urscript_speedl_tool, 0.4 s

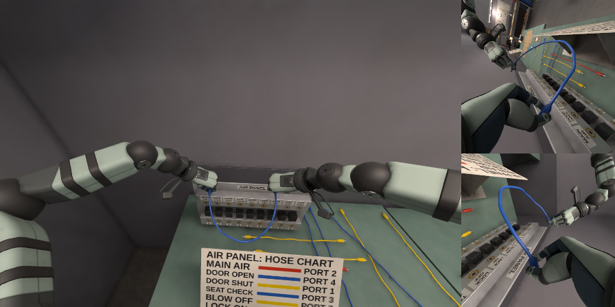R 152 404 361, 6 82 57, -99 0 10, 1, tips 13 30 104, 13 49 105, 5 38 53, -9 36 47. L -74 431 382, 4 93 37, -100 0 10, 2, tips 14 -28 104, 15 -49 105, 5 -38 53, -9 -37 47. Base. Camera 1595, 0 58 82, 100 0 0

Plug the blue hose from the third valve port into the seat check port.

speedl(in_tool([0.026, 0.005, 0.040, -0.01, 0.02, -0.02]), a=5) # right
rq_move(255) # right
set_thumb([-0.001, 0.002, -0.002]) # right
set_index([0.000, 0.000, 0.000]) # right
set_middle([0.000, 0.000, 0.000]) # right
set_ring([0.000, 0.000, 0.000]) # right
speedl(in_tool([0.049, -0.034, 0.133, -0.02, -0.02, -0.03]), a=5) # left
rq_move(255) # left
set_thumb([0.000, 0.000, 0.000]) # left
set_index([0.000, 0.000, 0.000]) # left
set_middle([0.000, 0.000, 0.000]) # left
set_ring([0.000, 0.000, 0.000]) # left
set_base([0.000, 0.000, 0.000])
